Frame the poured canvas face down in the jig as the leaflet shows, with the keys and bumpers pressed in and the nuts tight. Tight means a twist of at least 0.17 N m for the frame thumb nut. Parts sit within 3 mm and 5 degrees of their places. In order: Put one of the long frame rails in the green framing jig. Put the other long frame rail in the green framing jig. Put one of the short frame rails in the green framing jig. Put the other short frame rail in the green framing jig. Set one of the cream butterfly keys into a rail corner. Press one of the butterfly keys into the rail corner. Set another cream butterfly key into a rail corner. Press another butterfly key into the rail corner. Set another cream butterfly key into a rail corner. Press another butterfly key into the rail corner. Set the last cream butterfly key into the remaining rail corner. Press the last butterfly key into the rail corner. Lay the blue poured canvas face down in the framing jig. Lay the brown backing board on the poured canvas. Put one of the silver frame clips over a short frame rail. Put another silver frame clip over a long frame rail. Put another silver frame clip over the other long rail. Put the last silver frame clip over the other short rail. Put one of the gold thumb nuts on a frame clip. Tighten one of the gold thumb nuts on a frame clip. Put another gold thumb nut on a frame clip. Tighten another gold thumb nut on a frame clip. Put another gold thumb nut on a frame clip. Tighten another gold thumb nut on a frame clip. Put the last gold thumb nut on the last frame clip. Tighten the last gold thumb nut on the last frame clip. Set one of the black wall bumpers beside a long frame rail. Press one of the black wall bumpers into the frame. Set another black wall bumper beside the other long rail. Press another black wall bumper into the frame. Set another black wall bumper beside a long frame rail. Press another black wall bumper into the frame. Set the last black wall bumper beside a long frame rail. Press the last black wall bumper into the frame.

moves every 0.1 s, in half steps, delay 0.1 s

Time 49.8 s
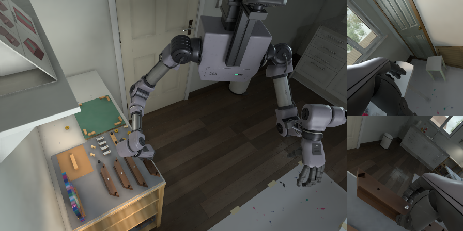C547 R478765413502600502584497554026t515526624i522567625m505567625r488542557l472540551e465697473 L626676353500600500497500600096t515512623i526395624m505394625r484394622l460398603e652691420

hold
hold
hold
hold
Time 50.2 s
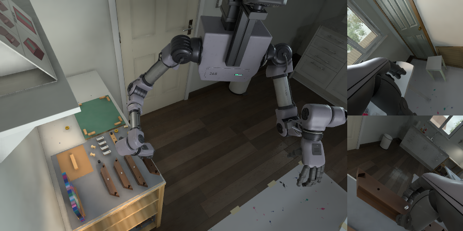C547 R478762413503600502584497554026t515526624i522567625m505567625r488543556l472540551e463696473 L627676353500600500497500600096t515512623i526395624m505394625r484394622l460398603e652691420

B496497495
B488492483
B478485468
B468478454
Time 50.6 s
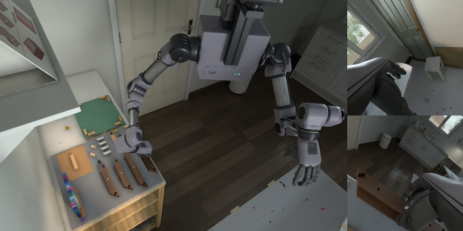C547 R474762419503600502586496551026t515526624i522567625m505567625r488543556l472540551e461696477 L620676354500600500500500600096t515512623i526395624m505394625r484394622l460398603e650691420

B460473444
B453469434
B450468430
B447466427
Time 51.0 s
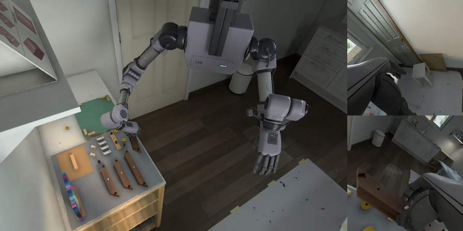C547 R452762455503600502594496535026t515526624i522567625m505567625r488543556l472540551e451696511 L585676365500600500518500598096t515512623i526395624m505394625r484394622l460398603e628691424

B449467430
R502500498 B453470434
B458473440
B466477451
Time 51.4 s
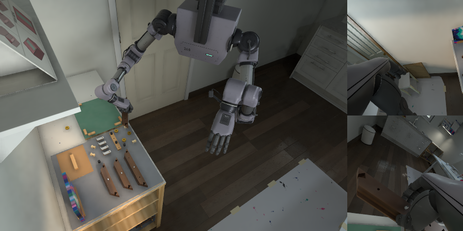C547 R436762502503600501599496515026t515526624i522567625m505567625r488543556l472540551e446696558 L547676387500600500538500593096t515512623i526395624m505394625r484394622l460398603e600691436

B476483466
B486490480
hold
hold
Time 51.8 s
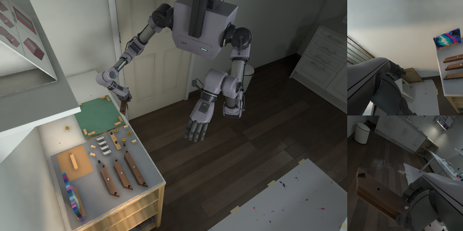C547 R432762524504600501600496505026t515526624i522567625m505567625r488543556l472540551e448696583 L532676399500600500546500589096t515512623i526395624m505394625r484394622l460398603e587691444

hold
Rt506536485
hold
hold
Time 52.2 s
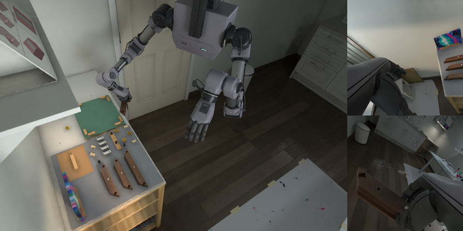C547 R432762523503600501600497506026t515526624i522567625m505567625r488543556l472540551e448696582 L533676398500600500546500589096t515512623i526395624m505394625r484394622l460398603e588691444

R494494497500508500500
R485490491500518500500
R473490489500530500500
R464494483500540500500
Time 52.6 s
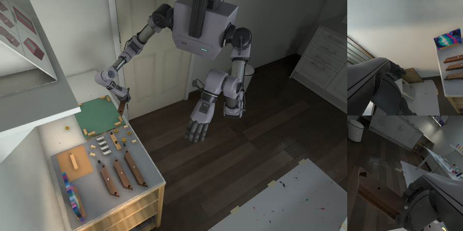C547 R430761521503600500600497497026t516526624i522567625m505566625r488543556l472540551e446694583 L533676398500600500546500589096t515512623i526395624m505394625r484394622l460398603e588691444

R460496482498546500500
R460498480498548500500
R462500482498548500500
R462500480498548500500
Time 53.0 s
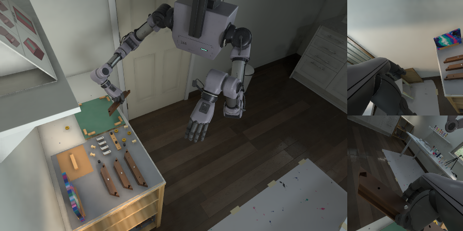C547 R421761517504600499593496463026t516526624i522567625m505566625r488543556l472540551e440688586 L533676398500600500546500589096t515512623i526395624m505394625r484394622l460398603e588691444

R460500480498546502500
R460500482500546502500
R460500482500548500500
R460498480498548500500
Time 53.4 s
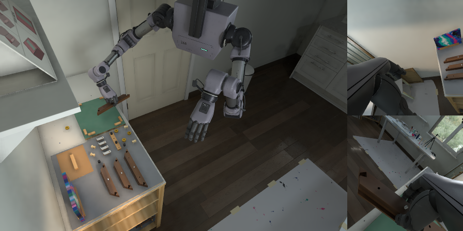C547 R413761513502600498574497433026t516526624i522567625m505566625r488543556l472540551e437685588 L533676398500600500546500589096t515512623i526395624m505394625r484394622l460398603e588691444

R460498480498548502500
R460498482498548502500
R460498480498548502500
R462498478500548502500t503537485m500482492
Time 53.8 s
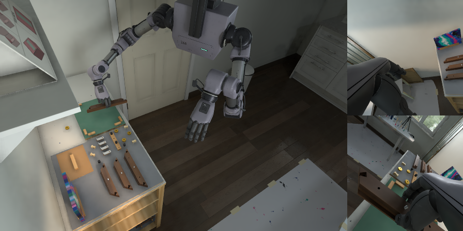C547 R404761509501600497546496411026t516526624i522567625m505566625r488543556l472540551e436682589 L533676398500600500546500589096t515512623i526395624m505394625r484394622l460398603e588691444

R462500478500548502500
R462502480498548502500
R462500480498546502500
R464500480500546502500
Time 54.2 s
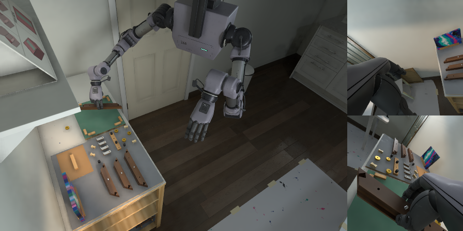C547 R395761504499600496512496401026t515526624i522567625m505566625r488543556l472540551e437684589 L533676398500600500546500589096t515512623i526395624m505394625r484394622l460398603e588691444

R462500478500548502500
R462500478500548502500
R459498476500548502500
R460498478500546502500
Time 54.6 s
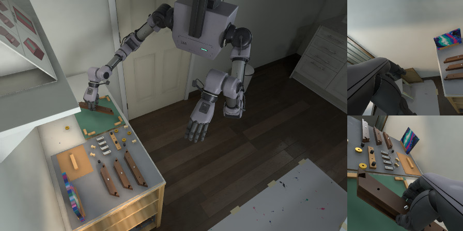C547 R387761500498600497477497403026t515526624i522566625m505566625r488543556l472540551e441690586 L533676398500600500546500589096t515512623i526395624m505394625r484394622l460398603e588691444

R460498480500548502500
R460498480500548504500
R462502480502548504500
R462508478502548502500
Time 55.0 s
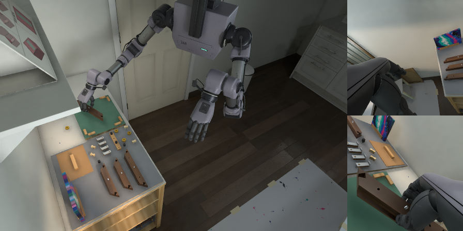C547 R379760496497600498448496414026t515526624i522566625m505566625r488543556l472540551e445696578 L533676398500600500546500589096t515512623i526395624m505394625r484394622l460398603e588691444

R462522478502548502500
R462536480502546502500
R472540483500534502500
R483534490500524502500
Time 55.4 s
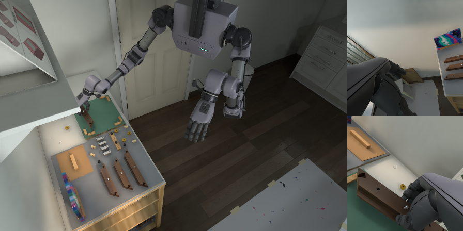C547 R370766491497600500420497440026t515526624i522566625m505566625r488543556l472540551e449702563 L533676398500600500546500589096t515512623i526395624m505394625r484394622l460398603e588691444

R491520495502512502500
R498508498502504502500
hold
hold
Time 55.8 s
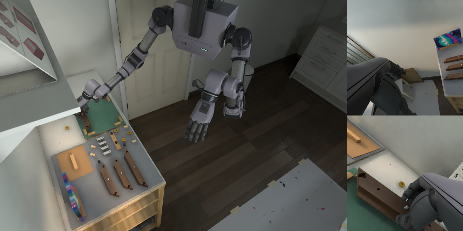C547 R368770490496600501415497447026t515526624i522566625m505566625r488543556l472540551e450703555 L533676398500600500546500589096t515512623i526395624m505394625r484394622l460398603e588691444

R500504502
R500508502502498500500
R500510502
R500512500
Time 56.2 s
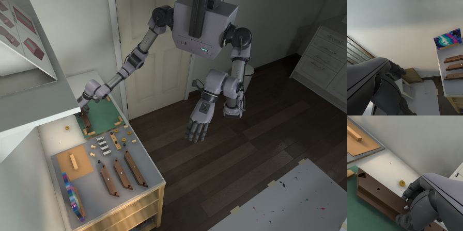C547 R368771491496600501416497446026t515526624i522566625m505566625r488543556l472540551e450703555 L533676398500600500546500589096t515512623i526395624m505394625r484394622l460398603e588691444

R502512498
R502508496
R501502494
R503500494
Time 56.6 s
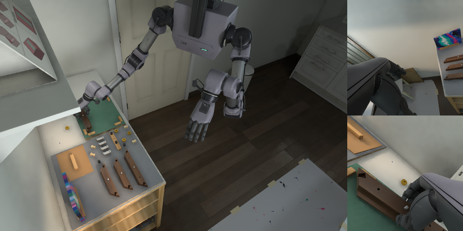C547 R369773490496600502416497446026t515526624i522566625m505566625r488543556l472540551e451703554 L533676398500600500546500589096t515512623i526395624m505394625r484394622l460398603e588691444

R504500496498500500500
R500502498
R498504500498500498500
R498506500496500496500
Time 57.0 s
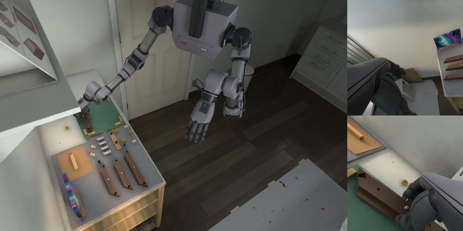C547 R369774490496600501416497446026t515526624i522566625m505566625r488543556l472540551e451704553 L533676398500600500546500589096t515512623i526395624m505394625r484394622l460398603e588691444

R496508502496500496500
R496508500496500498500t506537484
R496504498
R496502500
